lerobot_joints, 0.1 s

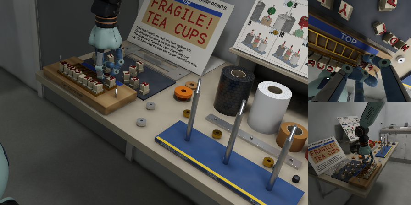R joints 1 17 117 -6 39 94, 389 -20 62, -5 -6 -100, -1 -100 6, 27, tips 0 28 102, 16 9 147, -16 8 148. Torso joints 230. Base. Camera -232 -695 589, 66 50 -56, 66 -74 11
{"j1.pos": 0.6, "j2.pos": 17.1, "j3.pos": 117.2, "j4.pos": -5.5, "j5.pos": 38.9, "j6.pos": 94.2, "grip.pos": 19, "thumb_x.pos": 0.0, "thumb_y.pos": 28.5, "thumb_z.pos": 102.3, "index_x.pos": 15.6, "index_y.pos": 8.7, "index_z.pos": 147.4, "middle_x.pos": -16.4, "middle_y.pos": 8.1, "middle_z.pos": 148.1, "t1.pos": 230.0, "forward.pos": 0.0, "left.pos": 0.0, "turn_left.pos": 0.0}

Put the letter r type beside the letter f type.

{"j1.pos": 0.6, "j2.pos": 17.3, "j3.pos": 117.1, "j4.pos": -5.5, "j5.pos": 39.0, "j6.pos": 94.3, "grip.pos": 18, "thumb_x.pos": 0.0, "thumb_y.pos": 28.4, "thumb_z.pos": 102.3, "index_x.pos": 15.6, "index_y.pos": 9.3, "index_z.pos": 146.4, "middle_x.pos": -15.4, "middle_y.pos": 9.1, "middle_z.pos": 146.1, "t1.pos": 230.0, "forward.pos": 0.0, "left.pos": 0.0, "turn_left.pos": 0.0}
